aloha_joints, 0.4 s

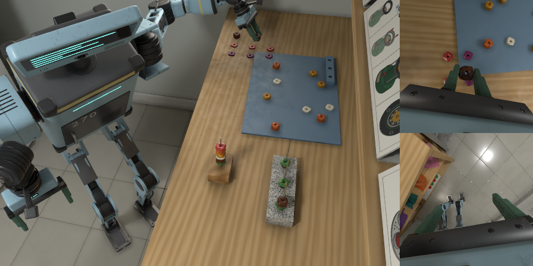R joints 4 133 39 112 128 -81 43, 431 -291 242, 0 0 -100, 0 -100 0, 110. L joints 133 143 -87 94 -85 70 -28, 105 778 99, 52 24 -82, 41 -91 -1, 31. Torso joints 380. Base. Camera 1048 -246 1055, -53 38 -76, 62 78 -4
[2.313, 2.493, -1.522, 1.632, -1.481, 1.227, -0.486, 0.28, 0.068, 2.318, 0.684, 1.963, 2.227, -1.420, 0.755, 1.00, 0.380, 0.000, 0.000, 0.000]

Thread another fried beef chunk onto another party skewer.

[2.264, 2.451, -1.495, 1.910, -1.560, 1.199, -0.147, 0.20, 0.068, 2.317, 0.684, 1.963, 2.227, -1.420, 0.755, 1.00, 0.380, 0.000, 0.000, 0.000]
